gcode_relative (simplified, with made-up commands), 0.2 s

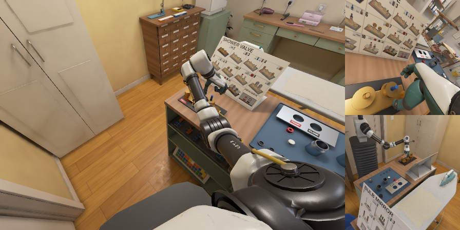R 498 -485 132, 1 0 -100, -34 -94 -1, 70, tips 14 4 124, 24 89 125, 6 89 125, -10 40 64, -22 40 58. Base. Head -25 50. Camera 66 -37 643, 57 -27 -77, -42 -91 0

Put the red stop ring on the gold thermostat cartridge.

G91 G1 X-0.6 Y0.0 Z9.4 A-0.4 B0.2 C3.3 S69.3
M100 (ring) -0.8 0.7 1.2
M100 (little) 1.0 -0.6 1.4
